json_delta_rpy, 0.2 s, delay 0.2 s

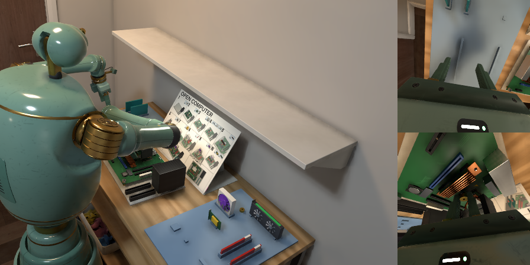R 397 -2 61, 33 -33 -89, 71 70 0, 18. L 487 326 147, 20 -4 -98, -23 -97 0, 60. Base. Camera -404 -942 964, 68 51 -53, 66 -75 11

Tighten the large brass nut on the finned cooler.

{"right": {"grip": 0.30}}
